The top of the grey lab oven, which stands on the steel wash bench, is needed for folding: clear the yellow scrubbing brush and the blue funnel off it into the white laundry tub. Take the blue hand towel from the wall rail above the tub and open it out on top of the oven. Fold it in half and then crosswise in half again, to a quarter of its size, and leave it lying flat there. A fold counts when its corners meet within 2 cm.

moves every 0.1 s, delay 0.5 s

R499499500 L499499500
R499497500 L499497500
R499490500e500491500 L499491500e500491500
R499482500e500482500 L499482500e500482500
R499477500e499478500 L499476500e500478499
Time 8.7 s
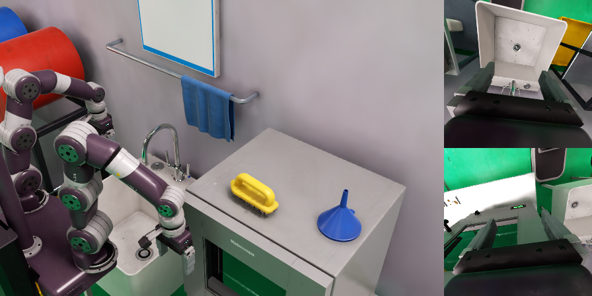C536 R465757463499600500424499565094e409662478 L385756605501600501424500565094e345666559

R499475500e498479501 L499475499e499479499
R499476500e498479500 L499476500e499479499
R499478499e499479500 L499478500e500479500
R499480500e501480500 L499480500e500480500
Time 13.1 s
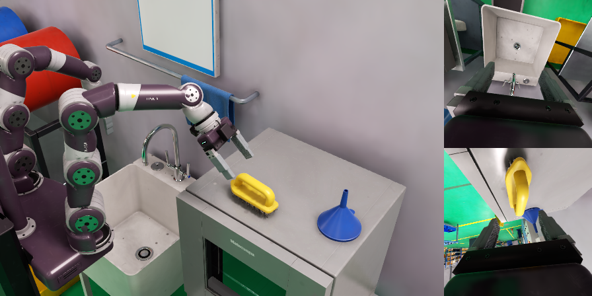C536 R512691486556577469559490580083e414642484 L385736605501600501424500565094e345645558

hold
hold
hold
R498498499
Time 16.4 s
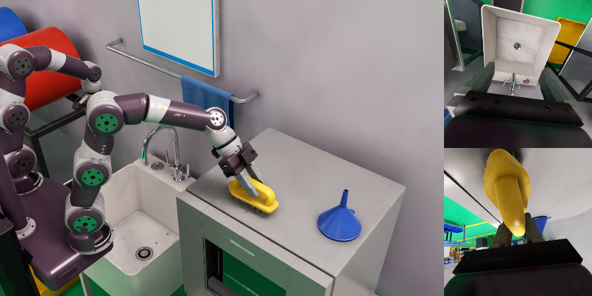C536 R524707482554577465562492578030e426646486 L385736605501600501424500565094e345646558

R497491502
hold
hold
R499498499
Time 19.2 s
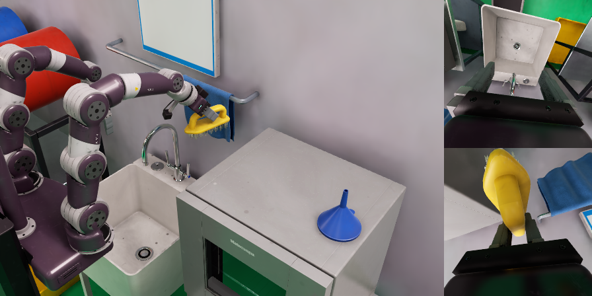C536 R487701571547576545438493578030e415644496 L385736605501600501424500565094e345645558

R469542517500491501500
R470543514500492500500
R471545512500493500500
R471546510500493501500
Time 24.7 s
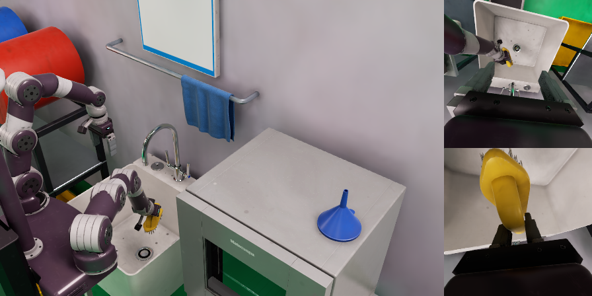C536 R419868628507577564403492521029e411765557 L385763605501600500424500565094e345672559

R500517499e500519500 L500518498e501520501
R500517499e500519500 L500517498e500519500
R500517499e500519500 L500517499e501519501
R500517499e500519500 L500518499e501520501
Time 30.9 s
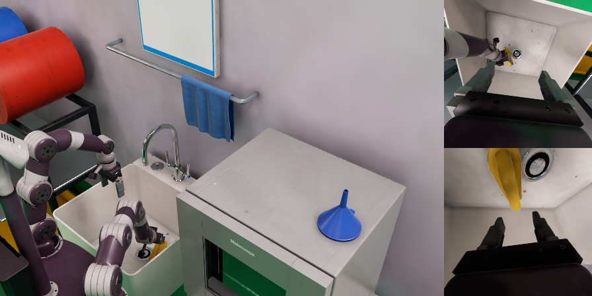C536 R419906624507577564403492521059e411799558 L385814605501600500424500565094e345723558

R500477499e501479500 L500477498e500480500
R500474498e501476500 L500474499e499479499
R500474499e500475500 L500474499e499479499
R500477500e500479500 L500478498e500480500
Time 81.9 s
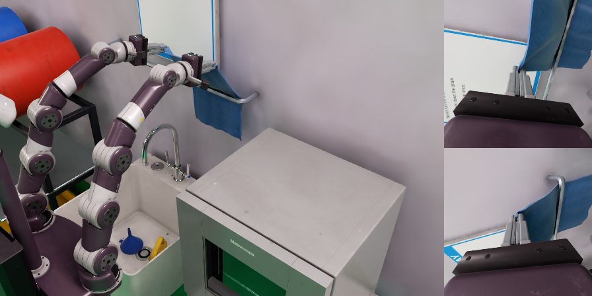C536 R491666594560521577487598484002e421693504 L448666629579517559487599490003e355693560

R499489499e501490501 L498489499e501491501
R499484499e500484501 L498484499e501485501
R498479499e501482502 L498479499e502482502
R498474499e504482505 L499475498e505482504
R499475498e503482505 L499474498e504482503
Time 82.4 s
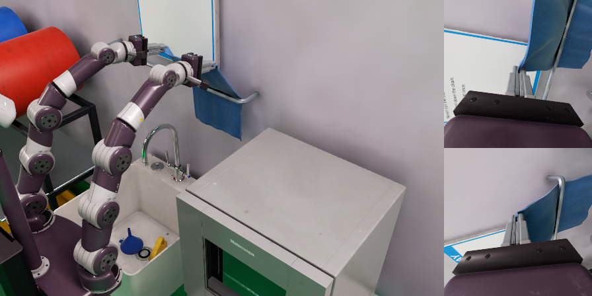C536 R491666594560521577487598484002e421692504 L448666629579517559487599490003e355692560

R499477499e502481503 L499476499e503481502
R499478499e501480502 L498478499e501481501
R498480499e500480501 L498480499e500480500
R498480499e500480500 L499480499e500480500
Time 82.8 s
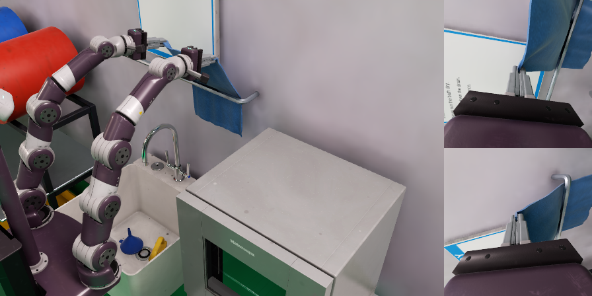C536 R491658594560521577487598484002e422685505 L448658629579517559486599490003e356685561

R498478498e501480501 L498479498e501480501
R499478498e501481502 L498478498e501481501
R499479499e501481502 L499479499e502481502
R499479499e500481501 L499479500e501481501
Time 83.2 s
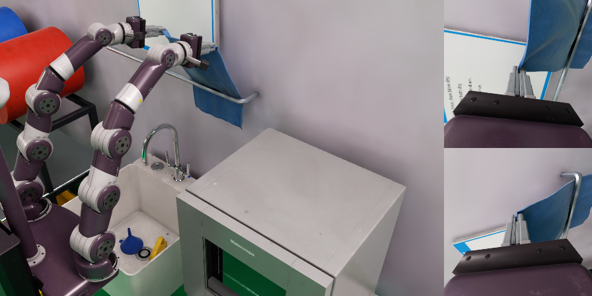C536 R491648594560521577487598484002e422676506 L448648629579517559486599490003e357676561

R499480499e500480500 L499480499e500480500
R498479498e500480500 L498479498e500480500
R498480498e500481501 L498479498e500480500
R498479498e501480501 L498479499e501480501
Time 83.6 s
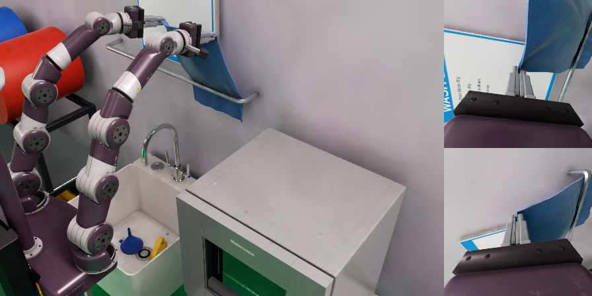C536 R491639594560521577487598484002e422667506 L448639629579517559487599490003e357667561

R498479499e500480501 L498480499e501480501
R499483499e499479499 L499483499e499479499
R499488499e497480496 L499488499e496480497
R498493498e498489498 L498494498e498489498
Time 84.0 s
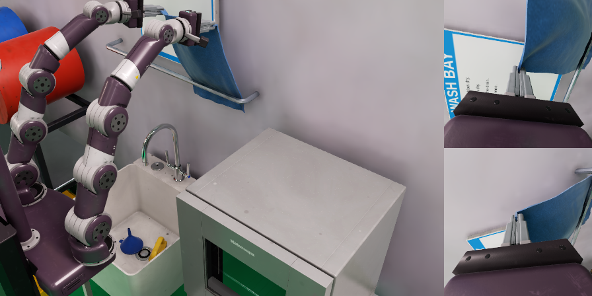C536 R491630594560521577487598484002e422658506 L448630629579517559487599490003e357658561

Le500498500
hold
hold
L499499500
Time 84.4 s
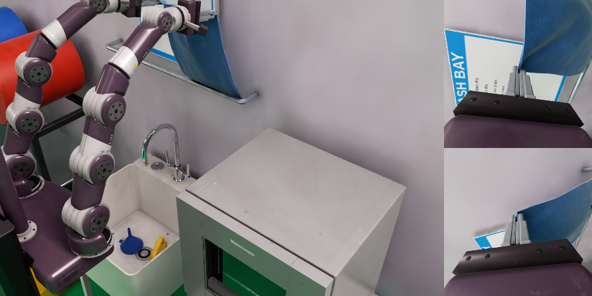C536 R491622594560521577487598484002e421649504 L448622630579517559487599490003e356649560

hold
hold
hold
hold
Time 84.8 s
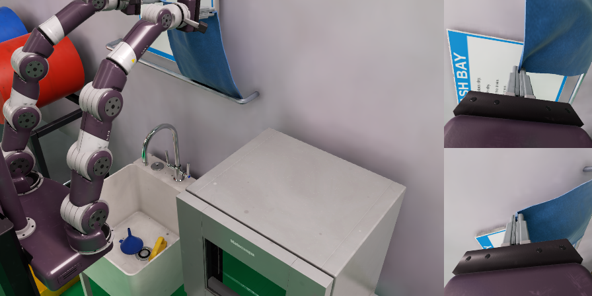C536 R491621594560521577487598484002e421648504 L448621629579517559486599490003e355648560

hold
L499499499
hold
hold
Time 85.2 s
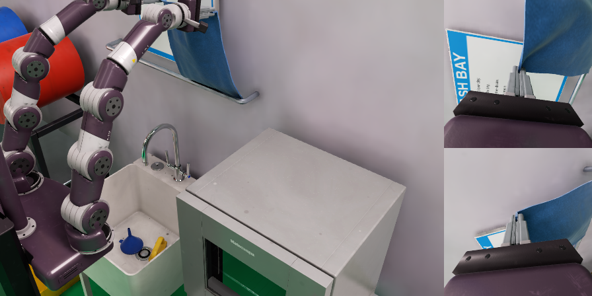C536 R491622594560521577487598484002e421648504 L448621629579517559487599490003e355648560

hold
hold
R500496489500501499500 L500496489501502500500
R502493477501502499500 L502493477501504499500
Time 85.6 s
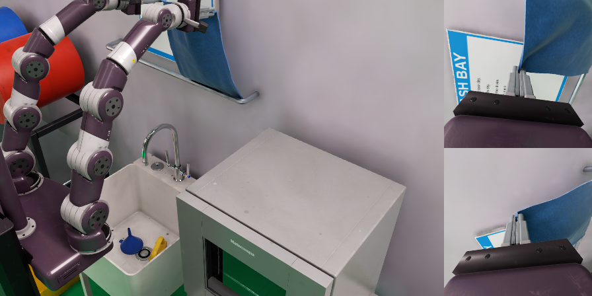C536 R491622594560521577487598484002e421648504 L448621629579517559486599490003e356648560

R503489464502504499500 L503490465501506498500
R505486455502505499500 L505487455502508497500
R506485450502505498500 L506486451502509497500
R507485450501506498500 L507486451502510497500
R507486452501507498500 L508486452502511497500
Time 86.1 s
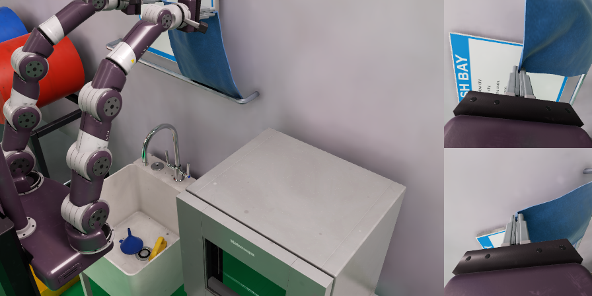C536 R492620590561519577488598485002e419646500 L449620626580516557487599491003e354647558

R507486453502507498500 L508487453501511497500
R507486452502508498500 L507488452501511497500
R506487451502508498500 L506487451502511496500
R505488449503508499500 L506489450501512496500
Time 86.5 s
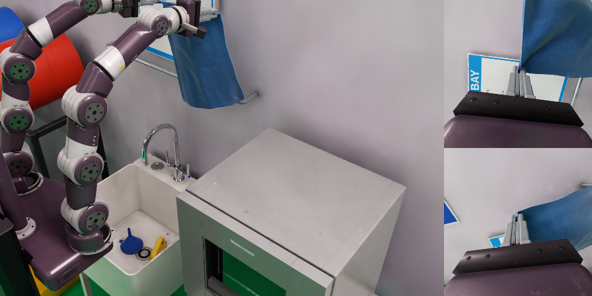C536 R494614569567515573490599489002e413643489 L451614605588510547491600496003e348644550

R505490448503509499500 L505490448501512496500
R505491448503509499500 L505492448501512497500
R505493449504509500500 L504493449501512497500
R505494450504509500500 L504494450500512497500
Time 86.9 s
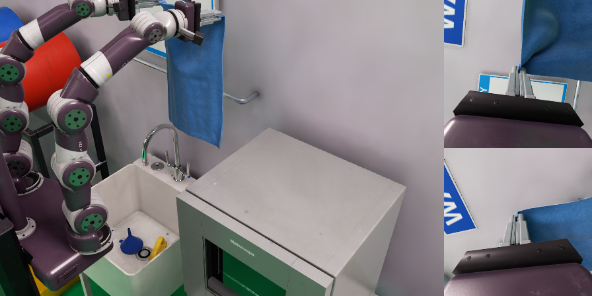C536 R497609549575510566492599493002e405642482 L455609584594504534496600499003e345643546

R504495449505509501500 L504496450500513497500
R504497449505509501500 L504497449501513497500
R504498449505510501500 L503498448500513497500
R504498449505510501500 L503498448500512497500
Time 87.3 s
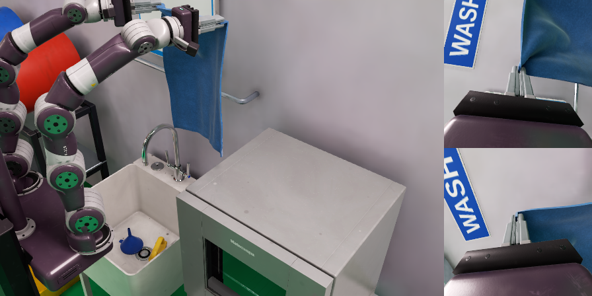C536 R499605526582506557493600500002e398642479 L457605562598499517501600501003e342643543

R505499449505510501500 L504499448500512498500
R507500449506510500500 L505499448500512498500
R508500449506510500500 L505500448500512497500
R508500449506510500500 L506501449499512497500
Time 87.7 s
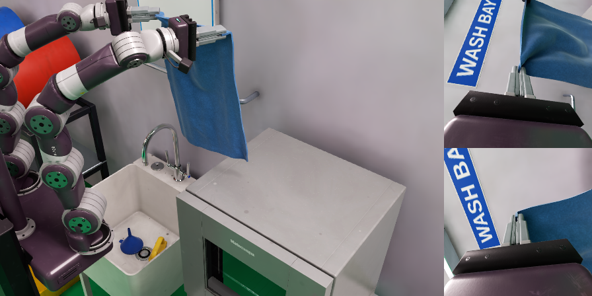C536 R501604504588503547493599508002e394643481 L458604540600495500505600500003e341643541

R508500449506510500500 L507500449499512497500
R508500450505509500500 L508500449500511498500
R509501450505509500500 L507500449499510498500
R509501453505508500500 L507501452499509497500
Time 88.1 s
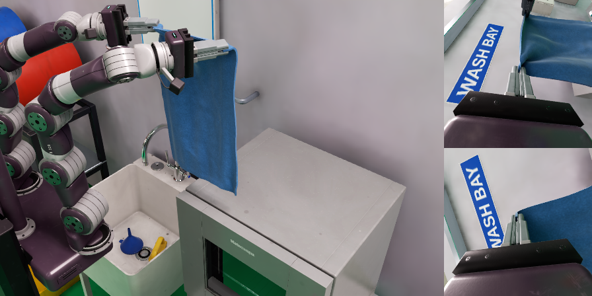C536 R503604481594500535494598517002e396643483 L461604517598492483508600499003e344643538

R508501459505507500500 L506501458500508497500
R506500470504505499500 L504500469499507498500
R504500482503504499500 L501500481499505499500
R501499492 L499499493
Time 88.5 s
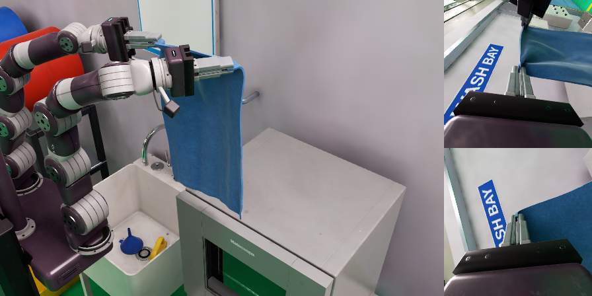C536 R506604459597498522496597525002e403642480 L464605495594489468510599496003e353645533

hold
hold
hold
hold
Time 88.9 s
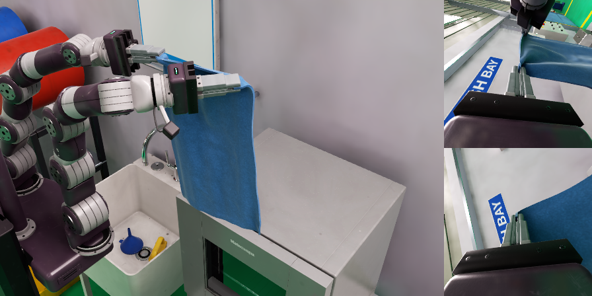C536 R509605445599497515499595530002e407643476 L467606480591487460512599495003e359648528

hold
hold
L498499502
hold
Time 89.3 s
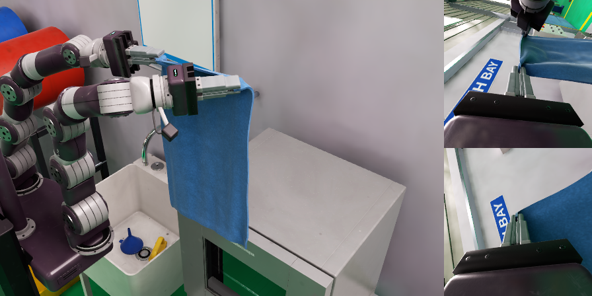C536 R508604445599496514499595530002e408643476 L466605480590487459512599495003e360649528

hold
hold
hold
hold
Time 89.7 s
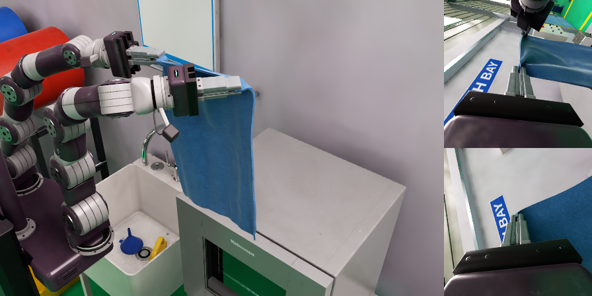C536 R509604444599496514499595531002e408643475 L467606479591487459512599495003e360649528

hold
hold
hold
hold
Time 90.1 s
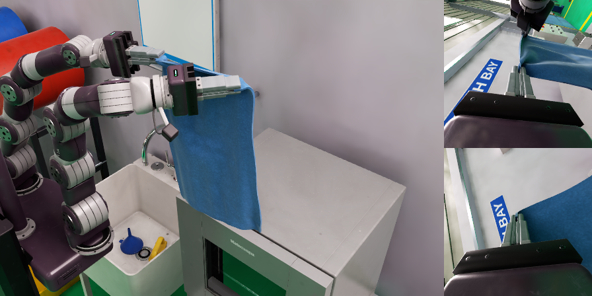C536 R508604444599496514499595530002e408643475 L467605480590487459512599495003e360649528

hold
hold
hold
hold
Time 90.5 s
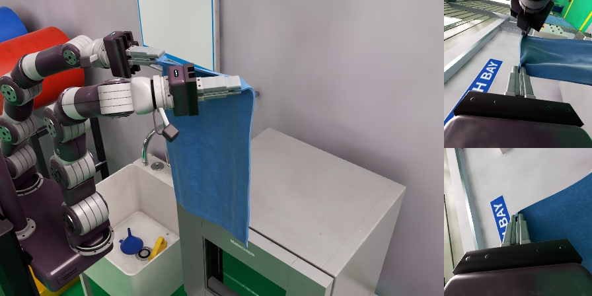C536 R508604444599496514499595530002e408643475 L467606480590487459512599495003e360649528

hold
hold
hold
hold
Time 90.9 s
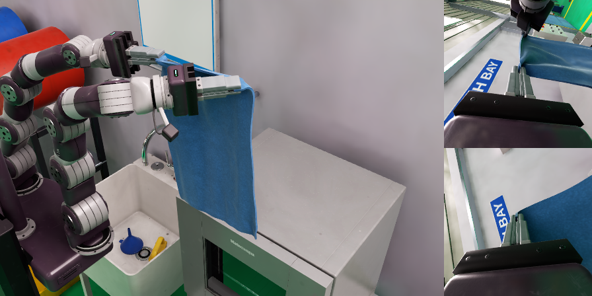C536 R508604444599496514499595530002e408643475 L467606480590487459512599495003e360649528

hold
hold
hold
hold
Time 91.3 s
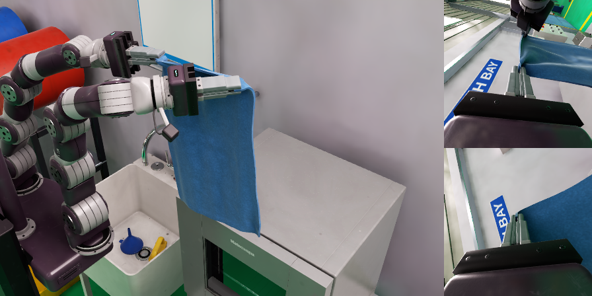C536 R508604444599496514499595530002e408643475 L467606480590487459512599495003e360649528

hold
hold
hold
hold
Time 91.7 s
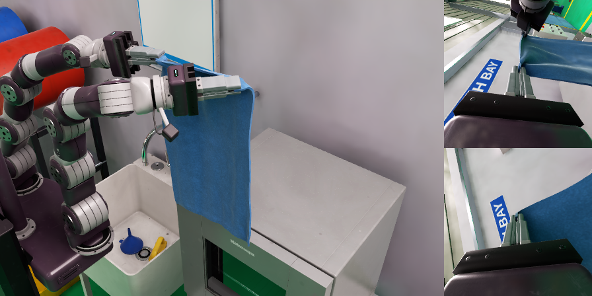C536 R508604444599496514499595530002e408643475 L467606480590487459512599495003e360649528

hold
hold
hold
hold
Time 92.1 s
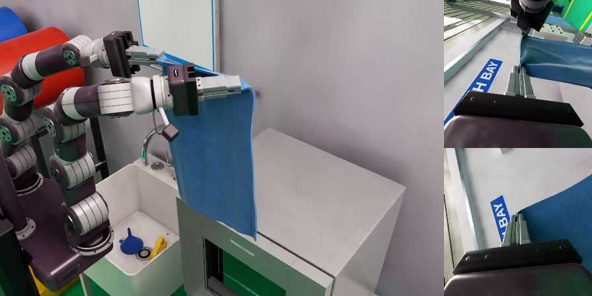C536 R508604444599496514499595530002e408643475 L467606480590487459512599495003e360649528

hold
hold
hold
hold
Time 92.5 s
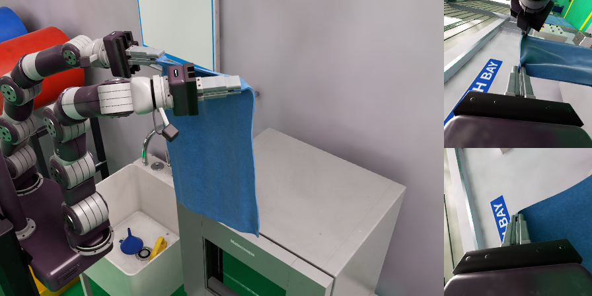C536 R508604444599496514499595530002e408643475 L467606480590487459512599495003e360649528

hold
hold
hold
hold
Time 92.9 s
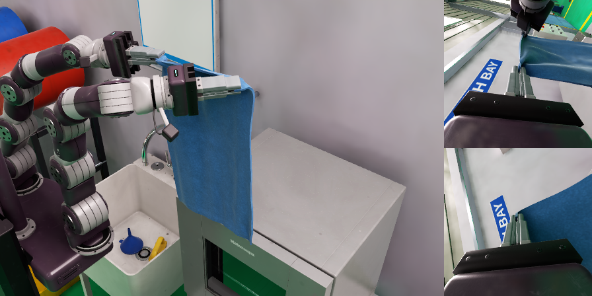C536 R508604444599496514499595530002e408643475 L467606480590487459512599495003e360649528

hold
hold
hold
hold
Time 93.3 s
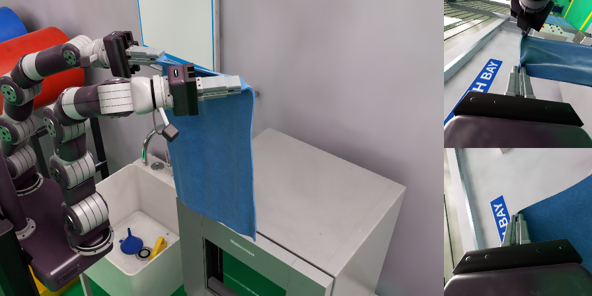C536 R508604444599496514499595530002e408643475 L467606480590487459512599495003e360649528

hold
hold
hold
hold
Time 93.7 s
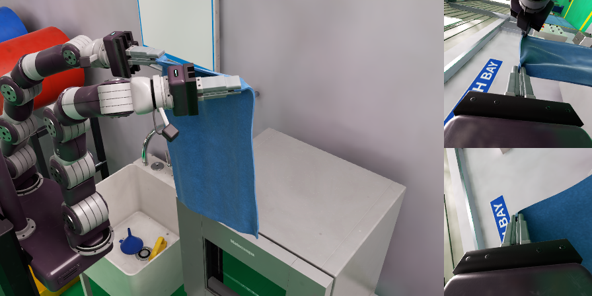C536 R508604444599496514499595530002e408643475 L467606480590487459512599495003e360649528

hold
hold
hold
hold
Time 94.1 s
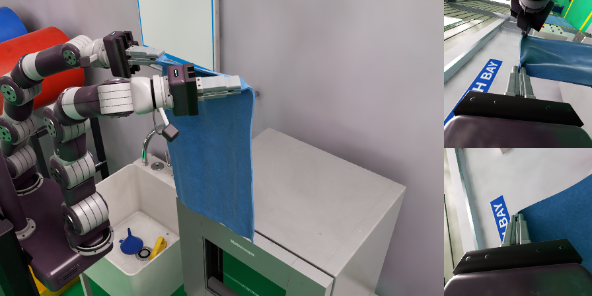C536 R508604444599496514499595530002e408643475 L467606480590487459512599495003e360649528

hold
hold
R500511502500501502500 L498510502501500502500
R500524502500501504500 L499522502502500505500
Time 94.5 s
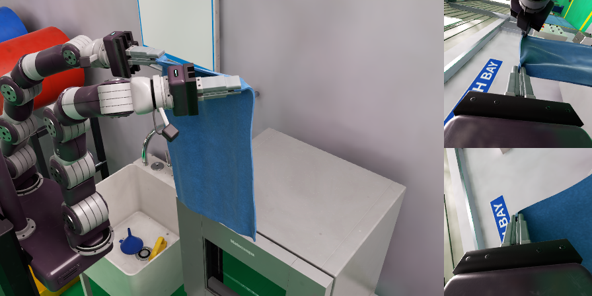C536 R508604444599496514499595530002e408643475 L467606480590487459512599495003e360649528

R501536506500501506500 L501534506503499508500
R505544511499500507500 L505543511504498510500
R513545520497497509500 L513544519504496510500
R520542527496493510500 L520541526504495510500
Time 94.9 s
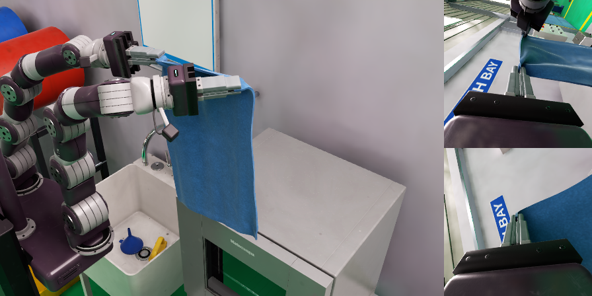C536 R508606444599497514498595530002e407643476 L467607479591489459511599495003e359648528

R524539530496492510500 L524540530504494510500
R525538531496492510500 L524537532503493509500
R524537532495491509500 L523536533502492509500
R522536532495491509500 L522536532502493509500
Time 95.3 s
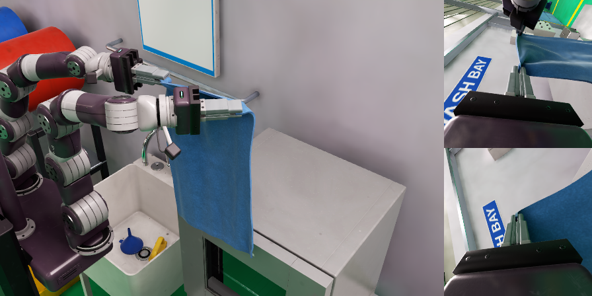C536 R511624449599507515489595528002e403643480 L470624483593502462498600501003e356647530

R521536532495492508500 L521536532503493508500
R521536531494493508500 L521537532502493507500
R521537531494493507500 L521537531501494507500
R521538531494493507500 L521537531501494506500
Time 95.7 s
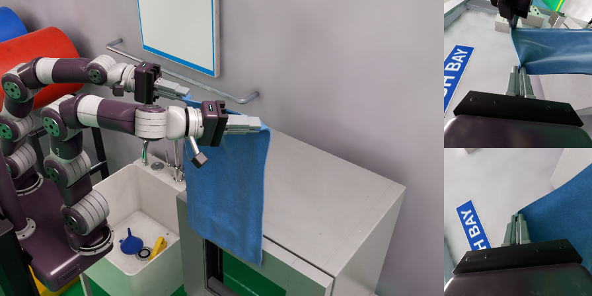C536 R522641461594522526473594520002e408644478 L481641496594517472484599504003e362649532

R521538530494494507500 L521537531501494505500
R521538530493494506500 L520538530501494505500
R521537531493494505500 L519538530501494504500
R520537531493495505500 L519537530500495504500
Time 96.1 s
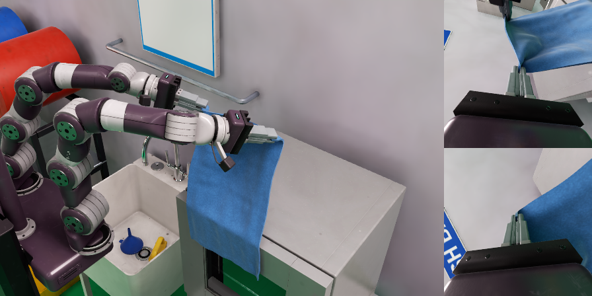C536 R532658475588535533460591508002e416645476 L492658509594528481472596505003e370653534

R519537530493495505500 L519537531500495504500
R519537530493495505500 L519536531500494503500
R519533528494495504500 L518533528498494502500
R517528526494495502500 L516529526497494501500
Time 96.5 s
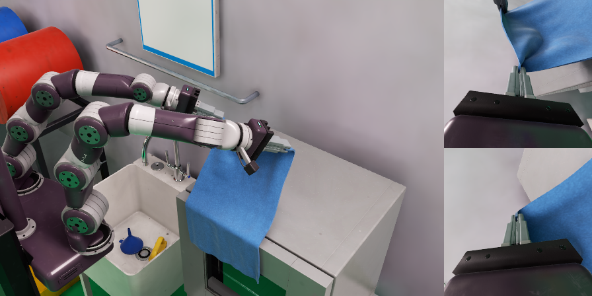C536 R543675488581547536451587495002e427648477 L502675522593536490465593504003e379659536

R515525524493496501500 L514525524497494500500
R514523523493496501500 L513523523497495499500
R514522524493496501500 L513522523496495499500
R515522524493496501500 L514522524495494499500
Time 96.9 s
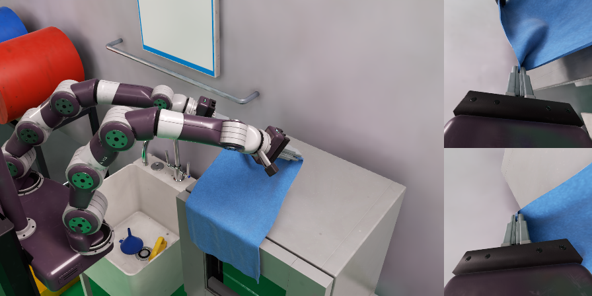C536 R552691500574557537446582483002e440654480 L512691535591540497460591500003e389668540

R515522524493496501500 L515522524494494498500
R515522523494496500500 L514522523495494498500
R511516518495497500500 L510517518496495498500
R506511512497498500500 L506510512497497498500
